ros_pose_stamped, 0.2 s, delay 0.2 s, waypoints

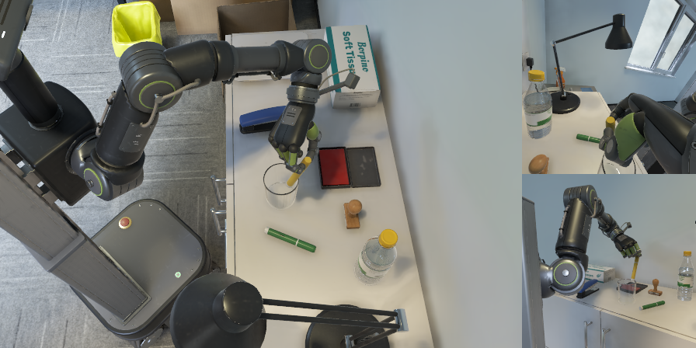R 338 -435 990, -11 -47 -88, -99 -5 14, 6, tips 18 35 97, 21 64 97, 7 50 63, -12 47 57, -26 45 52. Camera -38 -692 1793, 33 34 -88, 68 -74 -3
pose: {position: {x: 0.3380, y: -0.4345, z: 0.9902}, orientation: {x: 0.712, y: -0.657, z: 0.123, w: 0.215}}
gripper: {position: 0.0060}
thumb: {thumb_x: 0.0183, thumb_y: 0.0350, thumb_z: 0.0970}
index: {index_x: 0.0211, index_y: 0.0643, index_z: 0.0972}
middle: {middle_x: 0.0065, middle_y: 0.0502, middle_z: 0.0631}
ring: {ring_x: -0.0118, ring_y: 0.0472, ring_z: 0.0568}
little: {little_x: -0.0263, little_y: 0.0449, little_z: 0.0520}

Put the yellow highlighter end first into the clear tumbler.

pose: {position: {x: 0.3277, y: -0.4135, z: 0.9170}, orientation: {x: 0.712, y: -0.657, z: 0.123, w: 0.215}}
gripper: {position: 0.0000}
thumb: {thumb_x: 0.0188, thumb_y: 0.0382, thumb_z: 0.0957}
index: {index_x: 0.0212, index_y: 0.0612, index_z: 0.0960}
middle: {middle_x: 0.0064, middle_y: 0.0502, middle_z: 0.0626}
ring: {ring_x: -0.0118, ring_y: 0.0472, ring_z: 0.0569}
little: {little_x: -0.0262, little_y: 0.0449, little_z: 0.0520}
